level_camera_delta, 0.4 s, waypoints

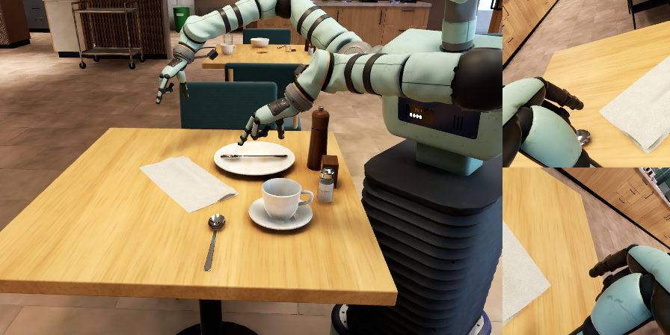R -223 315 1116, -4 100 -4, -67 -6 -74, 61, tips 12 -11 103, 13 89 104, 5 37 62. L 24 324 827, -17 91 37, 91 0 42, 60, tips 12 10 103, 13 -89 104, 6 -37 62. Camera 492, 0 43 90, 100 0 0

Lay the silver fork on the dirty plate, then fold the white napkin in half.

R498496501499500500499t500500500i500500500m500500499 L499500499500500500501t500500500i500500500m500500499
